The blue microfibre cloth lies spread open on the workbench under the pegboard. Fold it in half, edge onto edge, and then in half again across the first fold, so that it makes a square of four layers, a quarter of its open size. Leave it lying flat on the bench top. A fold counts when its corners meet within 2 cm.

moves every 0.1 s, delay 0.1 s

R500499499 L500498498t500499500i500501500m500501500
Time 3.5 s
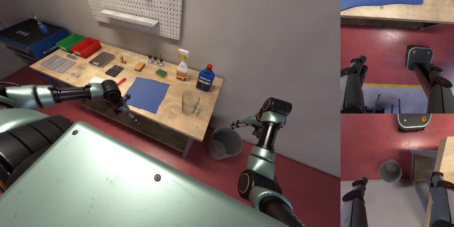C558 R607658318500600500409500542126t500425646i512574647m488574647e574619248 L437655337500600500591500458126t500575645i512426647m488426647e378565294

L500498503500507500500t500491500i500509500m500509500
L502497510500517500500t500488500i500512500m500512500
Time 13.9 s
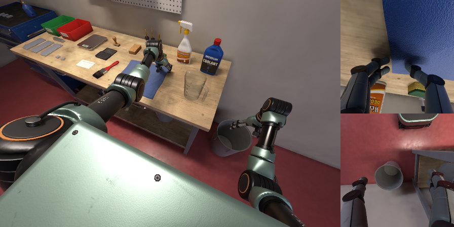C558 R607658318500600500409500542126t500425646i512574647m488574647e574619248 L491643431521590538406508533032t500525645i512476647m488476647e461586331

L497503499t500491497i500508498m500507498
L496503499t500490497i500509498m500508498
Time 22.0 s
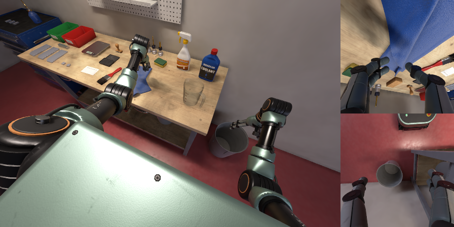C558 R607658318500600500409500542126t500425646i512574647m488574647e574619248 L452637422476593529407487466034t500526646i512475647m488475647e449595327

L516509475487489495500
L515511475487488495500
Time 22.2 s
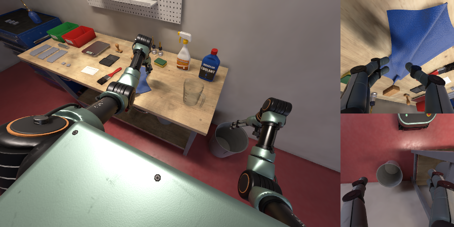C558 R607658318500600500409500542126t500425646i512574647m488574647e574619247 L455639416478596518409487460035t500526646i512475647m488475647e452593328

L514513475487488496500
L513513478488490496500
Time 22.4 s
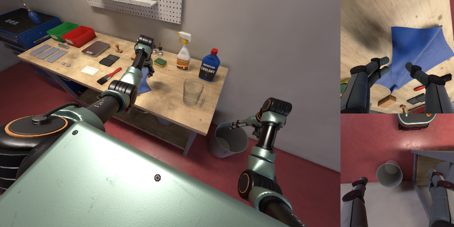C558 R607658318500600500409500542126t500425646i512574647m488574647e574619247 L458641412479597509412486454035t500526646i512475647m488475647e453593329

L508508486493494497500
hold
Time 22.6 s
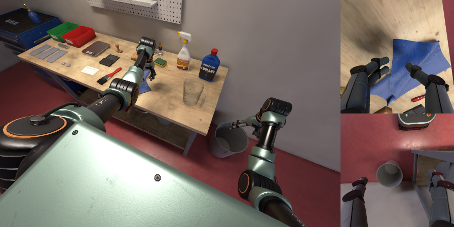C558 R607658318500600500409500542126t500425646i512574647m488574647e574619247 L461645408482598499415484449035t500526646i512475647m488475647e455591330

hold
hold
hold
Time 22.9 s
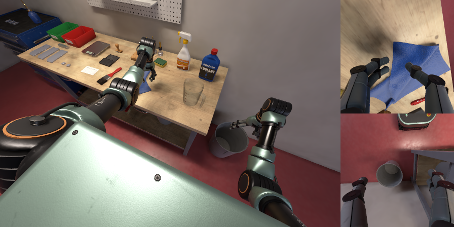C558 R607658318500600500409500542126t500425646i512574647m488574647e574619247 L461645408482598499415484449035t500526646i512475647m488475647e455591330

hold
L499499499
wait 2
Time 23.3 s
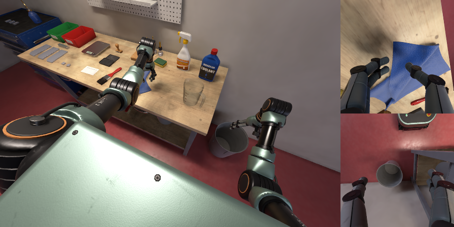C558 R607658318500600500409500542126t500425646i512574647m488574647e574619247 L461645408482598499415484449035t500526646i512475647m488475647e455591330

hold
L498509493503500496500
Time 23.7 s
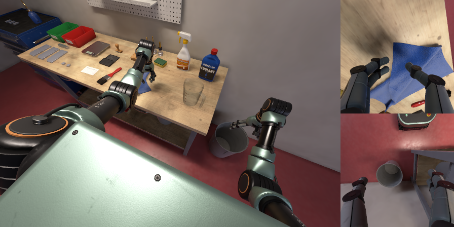C558 R606659318500600500409500542126t500425646i512574647m488574647e574619247 L460648406486599502415489449035t500526646i512475647m488475647e453593328

L497521491505499491500
L499516495
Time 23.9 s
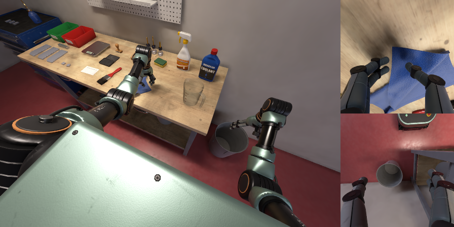C558 R607658318500600500409500542126t500425646i512574647m488574647e574619247 L459653404493600506415497448035t500526646i512475647m488475647e448600324

L500510498502500498500
L501504499
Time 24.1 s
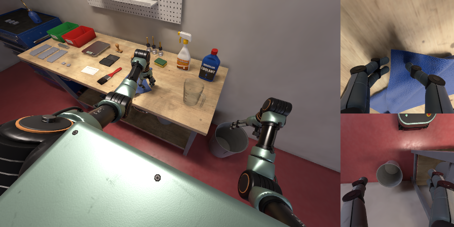C558 R607658318500600500409500542126t500425646i512574647m488574647e574619248 L460656404495600507415500448035t500526646i512475647m488475647e446602322

L500501498500500500500
hold
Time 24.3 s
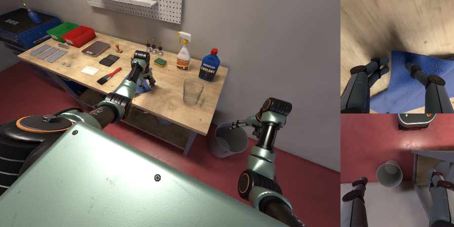C558 R607658318500600500409500542126t500425646i512574647m488574647e574619247 L459657404496600508415501448035t500526646i512475647m488475647e445603321

L500498498
hold
hold
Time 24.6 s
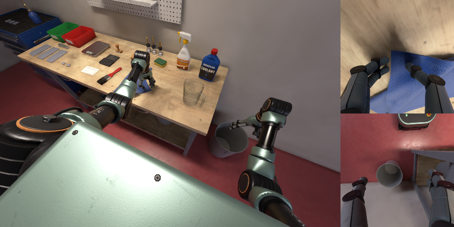C558 R607658318500600500409500542126t500425646i512574647m488574647e574619248 L460657404496600508415500448035t500526646i512475647m488475647e445603321

hold
L501498499
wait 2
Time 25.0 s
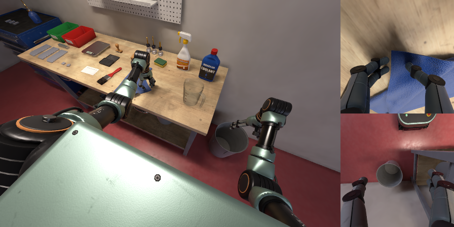C558 R607658318500600500409500542126t500425646i512574647m488574647e574619248 L460657404496600508415500448035t500526646i512475647m488475647e446603321

L500499498
hold
L500500498
L500501499
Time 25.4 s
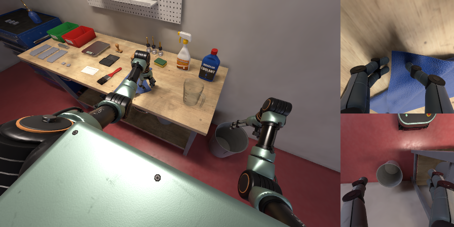C558 R607658318500600500409500542126t500425646i512574647m488574647e574619248 L460657404496600508415500448035t500526646i512475647m488475647e446603321

L500501499
L500501499
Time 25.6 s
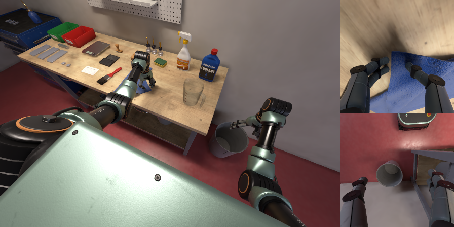C558 R607658318500600500409500542126t500425646i512574647m488574647e574619248 L460658404496600508415500448035t500526646i512475647m488475647e446603321

L500501498t500498499i500502499m500502499
L499502497t500494499i500505499m500505499
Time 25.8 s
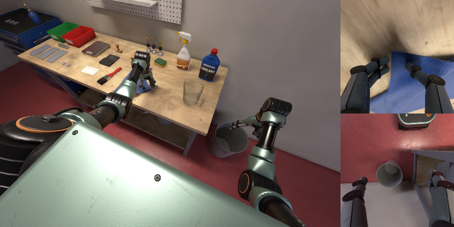C558 R607658318500600500409500542126t500425646i512574647m488574647e574619248 L460658404496600508415500448035t500526646i512475647m488475647e446603321

L498501497t500499500i500501500m500501500
L497500497t500497500i500502500m500502500
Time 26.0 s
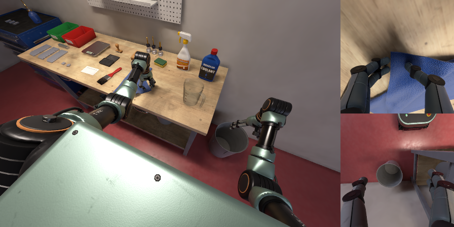C558 R607658318500600500409500542126t500425646i512574647m488574647e574619248 L459659404495600508415500448029t500524645i512477646m488477646e446603321

L497501498t500493498i500505499m500505499
L497501498t500490497i500508498m500508498
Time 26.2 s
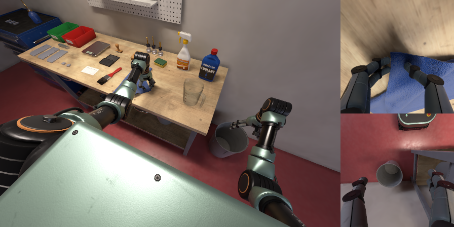C558 R607658318500600500409500542126t500425646i512574647m488574647e574619248 L459659403495600508415500448026t500521644i512478646m488479646e445604321

L497501497i500508498m500508498
L498501497t500494499i500506499m500506499
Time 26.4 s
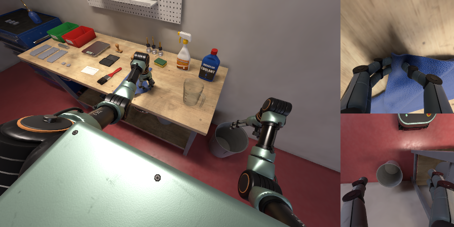C558 R607658318500600500409500542126t500425646i512574647m488574647e574619248 L458659403495600508415500448017t500516643i512482645m488483645e445604321

L498501497t500496499i500505499m500505499
L497500497t500496500
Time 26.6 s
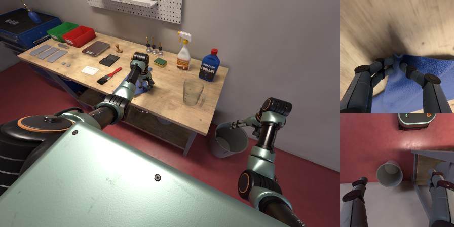C558 R607658318500600500409500542126t500425646i512574647m488574647e574619248 L458659403496600508415500448009t500512642i512486644m488487644e444604320

L497501497i500503500m500504500
L498501498t500497500i500503500
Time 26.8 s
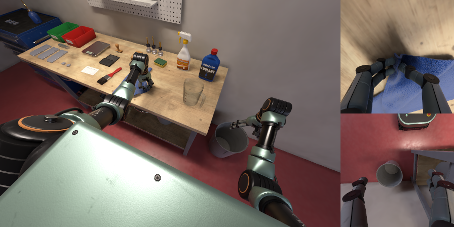C558 R607658318500600500409500542126t500425646i512574647m488574647e574619248 L457659403496600508415500448005t500510642i512488644m488488644e443604320

L497501497i500504500m500503500
L497502497t500497500m500503499
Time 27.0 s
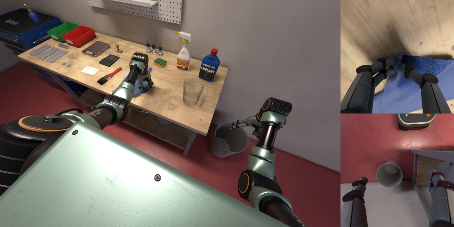C558 R607658318500600500409500542126t500425646i512574647m488574647e574619248 L457659402496600508415500448004t500509642i512488644m488489645e443605320

L497502497i500504500m500504499
Lt500497500
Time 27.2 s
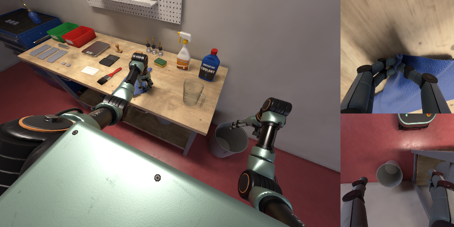C558 R607658318500600500409500542126t500425646i512574647m488574647e574619248 L457659402496600508415501448002t500508642i512489644m488490645e442605320

Li500505499m500504499
Lt500497499m500504499
Li500506499m500505499
Lt500497499
hold
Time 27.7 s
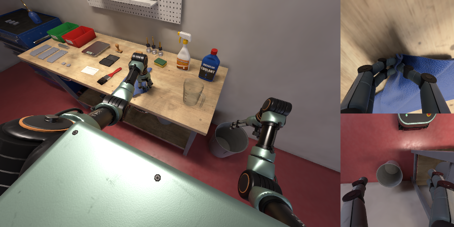C558 R607658318500600500409500542126t500425646i512574647m488574647e574619248 L456659402496600508415501448001t500508642i512489645m488491645e442605319

L496492498500503501500t500496499
L490480497500508502500m500505498
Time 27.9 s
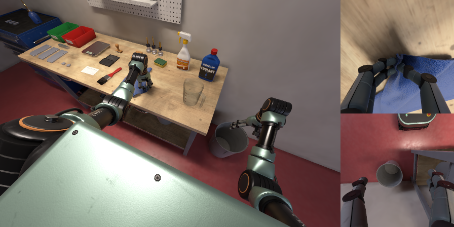C558 R607658318500600500409500542126t500425646i512574647m488574647e574619248 L456659402496600508414501448001t500508643i512490645m488491645e442605319

L482472496501512503500t500495498i500506498
L476473494502513503500m500505498
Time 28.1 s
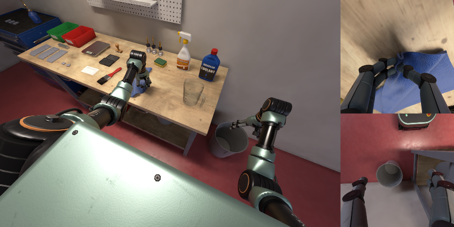C558 R607658318500600500409500542126t500425646i512574647m488574647e574619247 L454654401495599509411499455000t500508643i512490645m488491645e440605319

L472476494502513502500t500495498
L468480494501513503500
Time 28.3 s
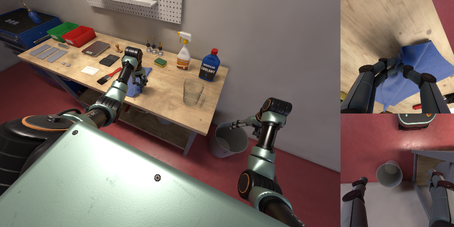C558 R607658318500600500409500542126t500425646i512574647m488574647e574619248 L448648400494599511407498464000t500508643i512490645m488491645e435605318

L466486494501512503500m500505498
L465491494501512502500
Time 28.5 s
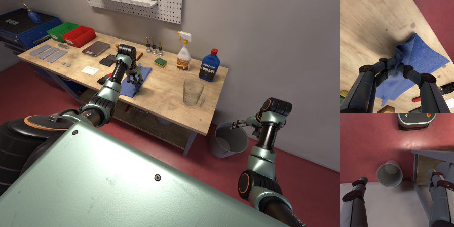C558 R607658318500600500409500542126t500425646i512574647m488574647e574619248 L439644399492599513403496476000t500508643i512490645m488492645e425604316

L464496493501512502500
L463500493501513503500
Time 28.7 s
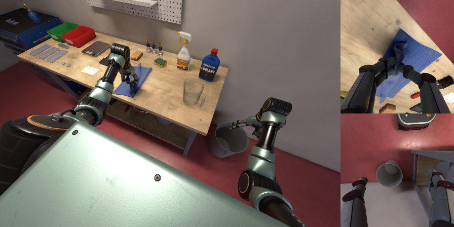C558 R607658318500600500409500542126t500425646i512574647m488574647e574619248 L431643398492599514401494485000t500508643i512490645m488492645e417602313

L465506493501513503500
L467512494502512502500
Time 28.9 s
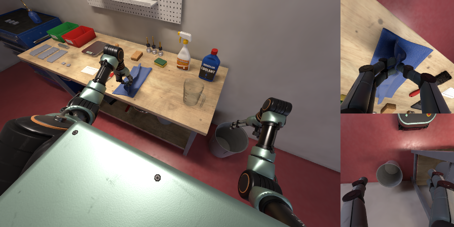C558 R607658318500600500409500542126t500425646i512574647m488574647e574619248 L425644397491598515401493492000t500508643i512490645m488492645e414601312

L473515494501509502500
L483513496501505501500
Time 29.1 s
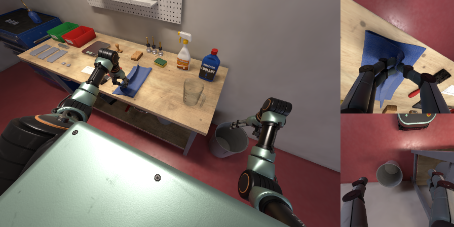C558 R607658318500600500409500542126t500425646i512574647m488574647e574619248 L418647396491598517400491501000t500508643i512490645m488492645e408599309

L492513498
L496513498
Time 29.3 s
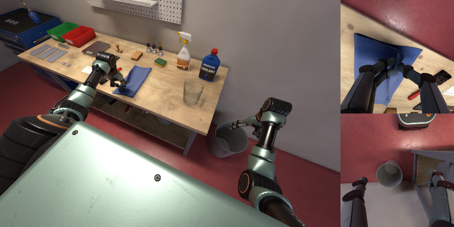C558 R607658318500600500409500542126t500425646i512574647m488574647e575619248 L415651396492598518400491503000t500508643i512490645m488492645e405599307

L499510498
hold
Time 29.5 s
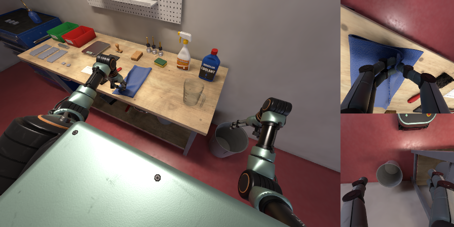C558 R607658318500600500409500542126t500425646i512574647m488574647e574619248 L414654396492598518400491503000t500508643i512490645m488492645e405600306

L500500498
hold
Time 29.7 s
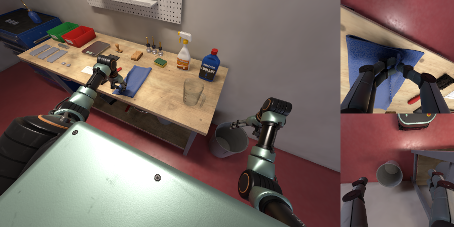C558 R607658318500600500409500542126t500425646i512574647m488574647e574619248 L414655396491598518400491503000t500508643i512490645m488492645e405600306

L500498498
L497497498t500496499i500505499m500503499
L492496499t500503501i500499500m500498500
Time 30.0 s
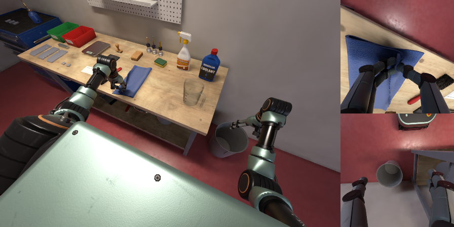C558 R607658318500600500409500542126t500425646i512574647m488574647e574619248 L414654396491598518400491503000t500508643i512490645m488492645e405600306

L489496499t500511502i500492501m500491501
L489496499t500521502i500481501m500480501
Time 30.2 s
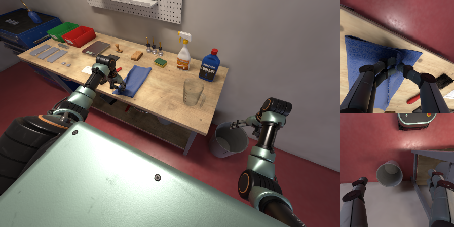C558 R607658318500600500409500542126t500425646i512574647m488574647e574619248 L412654396491598518400491503001t500508643i512490646m488491645e404599306

L494492498t500520501i500481500
L500484498t500512500i500488500
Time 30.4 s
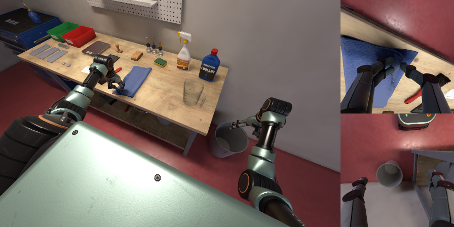C558 R607658318500600500409500542126t500425646i512574647m488574647e574619248 L410653396492598518400491503018t500518645i512483647m488484646e403598306

L504481497500493499500t500502500i500497500m500497500
L504483497499482496500t500503500i500497500m500496500
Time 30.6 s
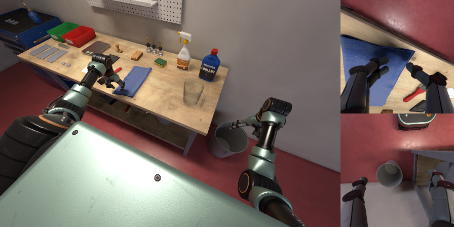C558 R607658318500600500409500542126t500425646i512574647m488574647e575619248 L409651395491598518400491503040t500529645i512472646m488473647e402597306

L503486498499475494500i500497500
L503487497500473493500
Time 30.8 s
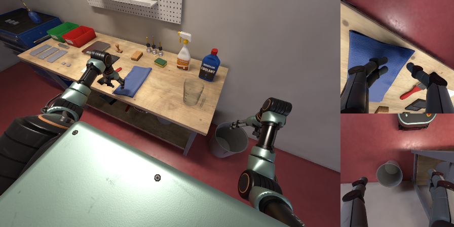C558 R607658318500600500409500542126t500425646i512574647m488574647e574619248 L410647395492598516401493491040t500529645i512472647m488472647e401596307

L504488496500472493500
L505490495500472493500
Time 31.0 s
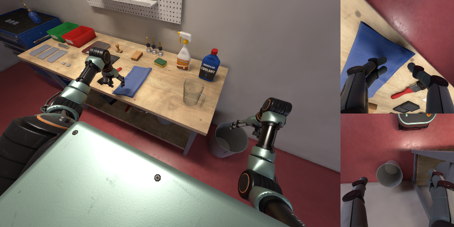C558 R607658318500600500409500542126t500425646i512574647m488574647e574619248 L411644395494599515404499470045t500532645i512469647m488470647e401594308

L507492494500472493500
L508495493499473493500
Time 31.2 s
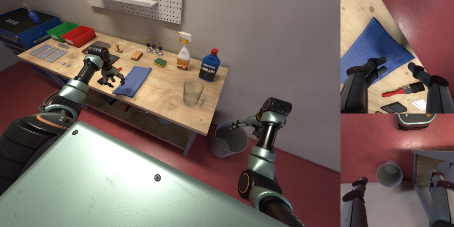C558 R607658318500600500409500542126t500425646i512574647m488574647e574619248 L412643394496599514413503451046t500532645i512469647m488469647e401593308

L509499493499473493500
L509502493500472493500
